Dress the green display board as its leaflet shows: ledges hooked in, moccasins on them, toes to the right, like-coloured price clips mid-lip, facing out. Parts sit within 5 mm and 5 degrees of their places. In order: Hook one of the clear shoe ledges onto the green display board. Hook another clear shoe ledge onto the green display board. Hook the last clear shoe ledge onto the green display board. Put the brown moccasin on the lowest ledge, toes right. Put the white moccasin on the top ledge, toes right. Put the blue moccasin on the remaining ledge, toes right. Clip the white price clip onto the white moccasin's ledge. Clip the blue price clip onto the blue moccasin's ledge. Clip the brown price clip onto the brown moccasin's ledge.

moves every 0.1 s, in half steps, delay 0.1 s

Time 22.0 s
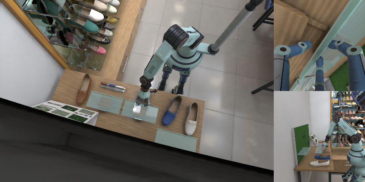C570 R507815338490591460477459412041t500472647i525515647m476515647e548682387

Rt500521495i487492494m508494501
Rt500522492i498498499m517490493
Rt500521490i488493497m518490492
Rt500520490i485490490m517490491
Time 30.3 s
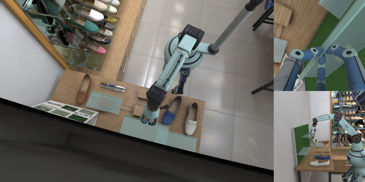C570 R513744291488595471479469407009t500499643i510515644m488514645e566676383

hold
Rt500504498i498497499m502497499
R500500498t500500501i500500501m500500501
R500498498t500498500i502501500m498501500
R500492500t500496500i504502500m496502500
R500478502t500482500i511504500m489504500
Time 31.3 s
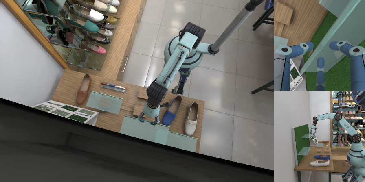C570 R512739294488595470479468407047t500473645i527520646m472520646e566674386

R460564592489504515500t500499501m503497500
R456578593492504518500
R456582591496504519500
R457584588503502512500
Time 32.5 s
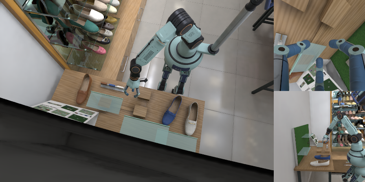C570 R486789350488591461478459411047t500469647i528516647m473516646e551672402

R492572553500500498500
R497542530
hold
hold
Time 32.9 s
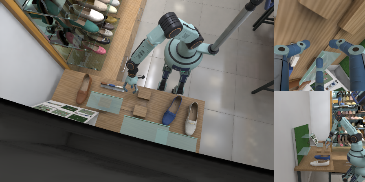C570 R484804361490591459477458412047t500469647i528516647m473516646e541678403

hold
R500500500
hold
B501497500
B503491500
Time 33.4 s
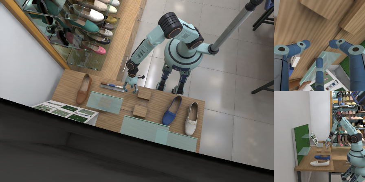C570 R484804362490591460478458412047t500469647i528516647m473516646e541678403

B505485500
B507480500
B508475500
B510471500
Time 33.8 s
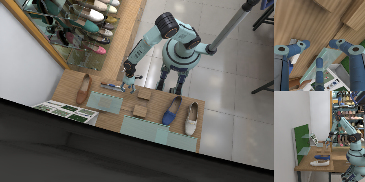C570 R478804361490591460478458412047t500469647i528516647m473516646e535678402

B511467500
B512465499
B512464499
B512465500
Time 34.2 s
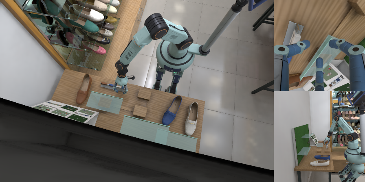C570 R464804360490591460477459412047t500469647i528516647m473516646e521678401

B512466500
B511468500
B510470500
B508474500
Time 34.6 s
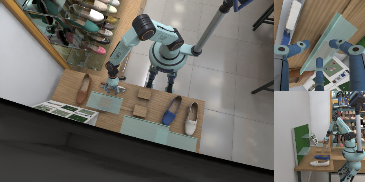C570 R448804358490591460477459412047t500469647i528516647m473516646e505678400

B507479500
B505485500
B503491500
hold
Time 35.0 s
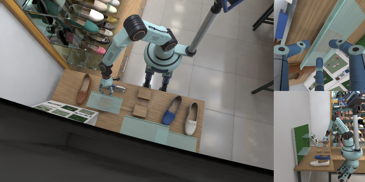C570 R438804358490591460477459412047t500469647i528516647m473516646e495678399

hold
hold
hold
hold
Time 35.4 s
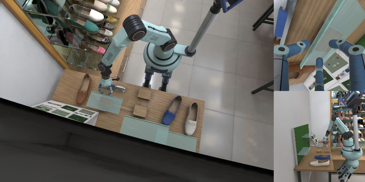C570 R438804358490591460477458412047t500469647i528516647m473516646e494678399

R497520497t500501500i499499500m501499500
R494538493t500508498i490494497m510494497
R494542491t500503500i497498500m503498500
R496536493t500511497i487493495m512493496
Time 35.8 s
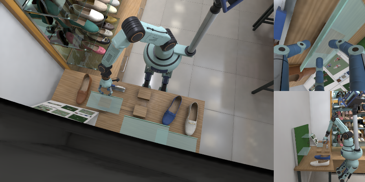C570 R437808357490591460477459412043t500471646i526515646m475515646e492681398

R497528495t500498501i502501501m498501501
R497522497500500500500
R500514498i507503503m494503503
Ri505502502m495501502
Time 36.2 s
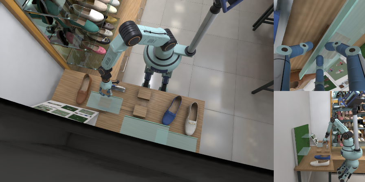C570 R436814356490591460478459412034t500474646i521513645m479513645e488685395

Ri502501501
Rm499500500
Rt500509500i492495500m509495500
Rt500518498i487492497m514492496
Rt500521495i482490492m517490492
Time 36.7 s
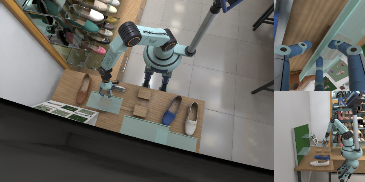C570 R436815355490591460477459412038t500473647i524514647m476514647e488686395

Rt500522492i483490491m517490491
Rt500522489i484490489m516490489
Rt500521490i485489489m515490489
Rt500521489i486487489m514488489
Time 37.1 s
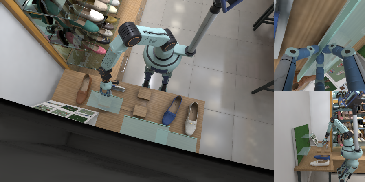C570 R436815355490591460477459412006t500491644i510508643m490508642e488686395

Rt500522488i487487489m513487489
Ri488486489m512486489
Rt500521487m511486490
hold
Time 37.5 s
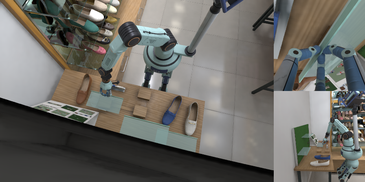C570 R436815355490591460477459412005t500494645i509510642m492510642e488686395

hold
hold
hold
hold
hold
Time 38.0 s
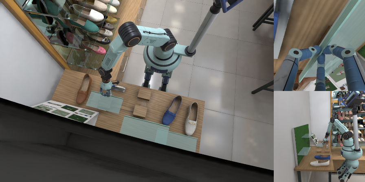C570 R436815355490591460477459412005t500494645i509510642m491510642e488686395

R502478500
R506456499
R522438497502500500500
R543430492
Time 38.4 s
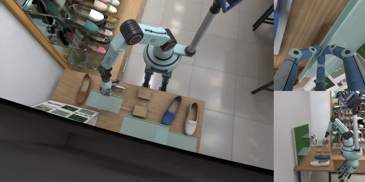C570 R437809355490591460477459412005t500494645i509510642m491510642e491683396

R569428486504498501500
R587436484504498501500
R594444480504500501500
R594448470506500499500
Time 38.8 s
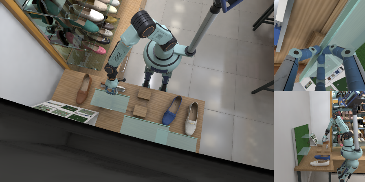C570 R452795352490593464478462410005t500494645i509510642m492510642e506671398

R578448449506498499500
R559448428504498499500
R528454411504500499500
R497460400
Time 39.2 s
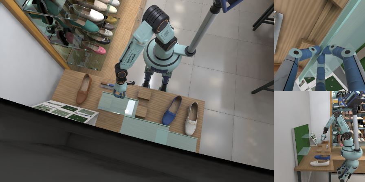C570 R467784340490594468478466408005t500494645i509510642m492510642e521664400

R477466394502500500500
R468470399
R467476405500500500500
R469480415
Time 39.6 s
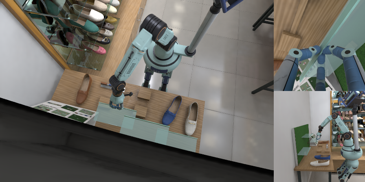C570 R462777318490595471478469408005t500494645i508510642m492510642e518668391

R476492434
R484502450
R492504473
R498500492
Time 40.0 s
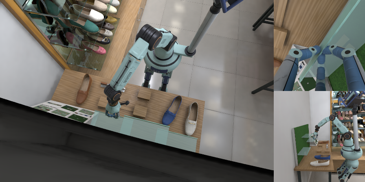C570 R457777305490595471478469407005t500495645i508510642m492510642e514676383

hold
hold
hold
hold
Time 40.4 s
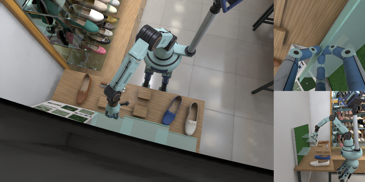C570 R457777305490595471478469408005t500495645i508510642m492510642e513676382

hold
R500500500
hold
hold
hold
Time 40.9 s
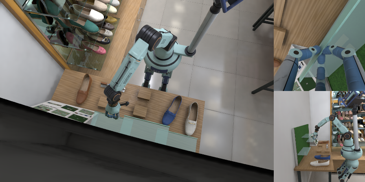C570 R457777305490595470478469408005t500495645i508510642m492510642e513676382

R500500500
R498504499502500500500
R497508497
R499510496502502500500
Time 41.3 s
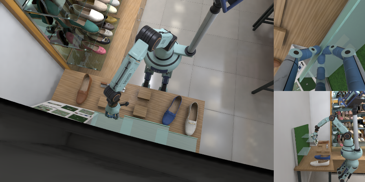C570 R457778305490595472478470407005t500495645i508510642m492510642e513677381

R499508496
R500508498
R502506500
R504504499
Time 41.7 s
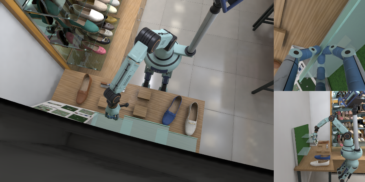C570 R457780304490596473477471407005t500495645i508510642m492510642e512679380

R506504499
R506506499
R502506500
R496506501500500498500
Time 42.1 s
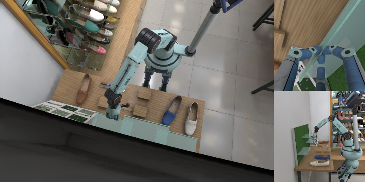C570 R458781304490596473477471407004t500495645i508510642m492510642e512679380

R496504501
hold
hold
hold
R498502500505500497500t500513493i493491495m506491495
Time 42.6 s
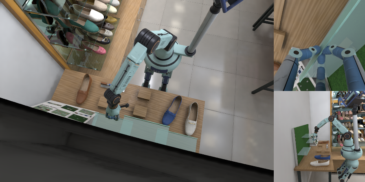C570 R457782304491596473477471407004t500495645i508510642m492510642e511679379

R496506499513500493500
R497510497512500491500i493491494
R499510496511498493500t500513492m507491494
R498510499511500495500
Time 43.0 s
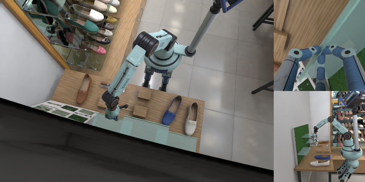C570 R457784304495598480476479405005t500494645i508510642m492510642e509683376

R498510499507500496500
R500510498506500499500
R500510498
R500512498
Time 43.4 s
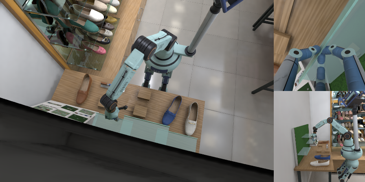C570 R457786304498599486475486404004t500494645i508509642m493509641e507687374

R500512498498500500500
R500514500494500501500
R500500498500500500500
hold
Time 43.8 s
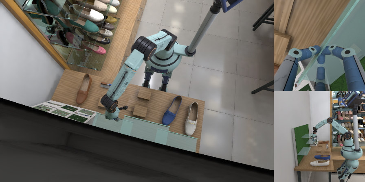C570 R457787304497599485475485404003t500494645i507509641m493509641e507687374

hold
hold
hold
hold
R499494496503500497500
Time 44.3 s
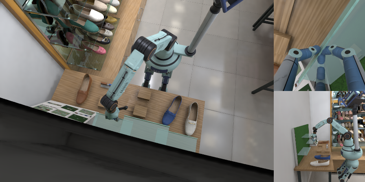C570 R457787304498599487475487404003t500494645i507509641m493509641e507687373

R499488494509500496500
R499490494
hold
hold
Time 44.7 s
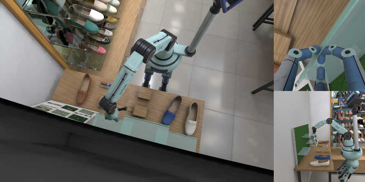C570 R457786303500600491475492403004t500494645i507509641m493509641e507689372

hold
R498498500t500508495i496495497m504495497
R499502502498500499500
R499506502
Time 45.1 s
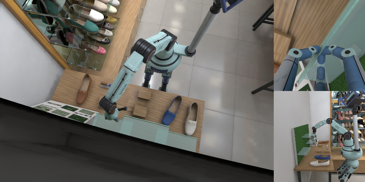C570 R456786304500600491475491404004t500494645i508509641m493509641e506689372

R499510502496500501500
R500512502494500501500
R500508502494500501500t500505497i498497498m502497498
hold
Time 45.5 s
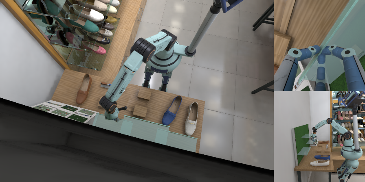C570 R456788304500599488475488404004t500493645i507509641m493510641e506689372

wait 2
Rt500503498i499498499m501498499
Rt500501500i500499500m500499500
R500496500t500498500i502501500m498501500
R500488502t500496500i504502500m496502500
R499474502500498500500t500485500i510505502m489505502
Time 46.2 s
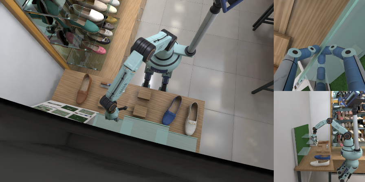C570 R456788304499599487475487404007t500492646i508510642m493510641e506688373

R496462509500496500500t500472501i525511504m475511504
R481462533497484503500t500464501i534516504m466515505
R465472560494470508500t500462501i539519503m461519504
R448492584490458519500t500467500i531516501m468516501
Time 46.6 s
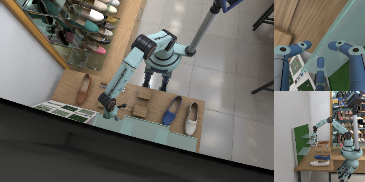C570 R455781307499599486481486403053t500466647i529520646m471520645e507684376

R439512599487450532500i517508500m482509500
R437522597490446544500m493503499
R437524589496448550500
R434524586506448550500
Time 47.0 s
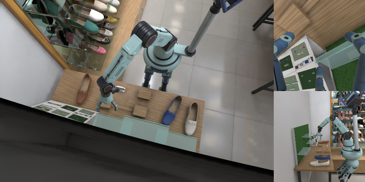C570 R442782326485596475520478404118t500434647i558534647m442534647e508675388

R428526587515446546500
R422528586523444527500
R416528586529442508500
R411528583527440485500
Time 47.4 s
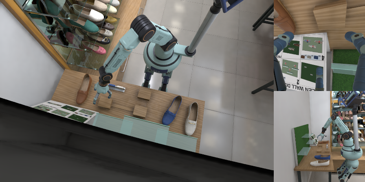C570 R427787345468591473560497420118t500433647i558534647m442534647e504674394

R410528581522442470500
R406530582514442462500
R406534582505446462500
R413540582499452471500
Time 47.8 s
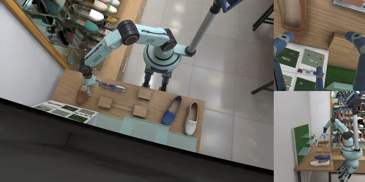C570 R408793363497598479588493454118t500433647i558534647m442534647e482690399

R421546576495460481500
R445550552494474491500
R468552530495484497500
R486532511498492500500
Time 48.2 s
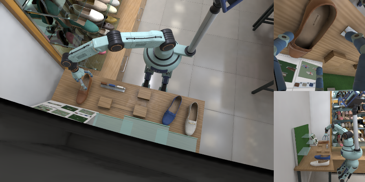C570 R392803379519596480596477482118t500433647i558534647m442534647e462718408

R496512501
hold
hold
hold
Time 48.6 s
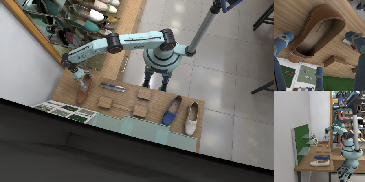C570 R391807380520596480596477485118t500433647i558534647m442534647e460723409

hold
R502522500502500500500
R503544497504502501500
R505550497
